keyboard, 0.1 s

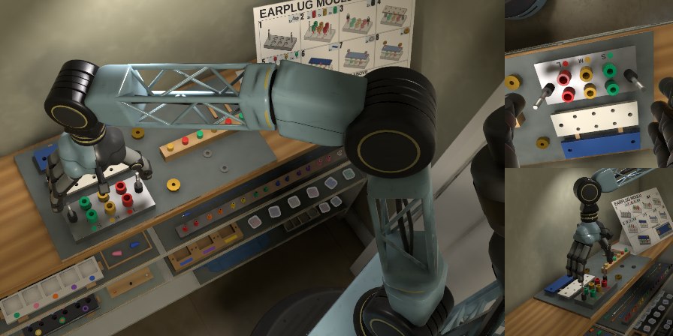R -181 970 509, 0 100 0, -95 0 -31, 148, tips 0 -87 176, 30 87 178, 0 84 178, -30 87 178. Camera 1108, 11 86 50, 99 -12 0

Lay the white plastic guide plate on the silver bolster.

> a2 w3 e4 thumb 0 -7 -4 index 0 -3 0 middle 0 -3 0 ring 0 -4 0
